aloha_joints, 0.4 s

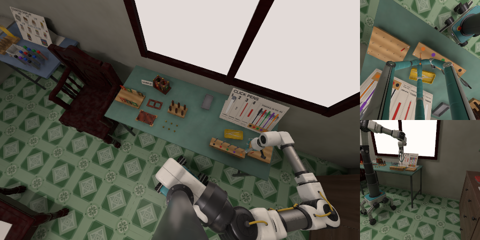R joints 66 50 -87 94 -107 75 119, 483 -214 927, 0 0 -100, -29 96 0, 1, tips 0 -6 199, 6 5 199, -6 2 199. Torso joints 539. Base. Head 39 69. Camera 19 26 2038, 28 23 -93, 63 -78 -1
[1.145, 0.880, -1.519, 1.643, -1.871, 1.317, 2.068, 0.00, 0.000, -0.006, 0.199, 0.006, 0.005, 0.199, -0.006, 0.002, 0.199, 0.539, 0.000, 0.000, 0.000, 0.683, 1.200]

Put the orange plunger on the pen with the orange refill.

[1.121, 0.867, -1.525, 1.619, -1.887, 1.292, 2.064, 0.00, 0.001, -0.002, 0.197, 0.000, 0.000, 0.196, 0.000, 0.001, 0.197, 0.539, 0.000, 0.000, 0.000, 0.683, 1.200]
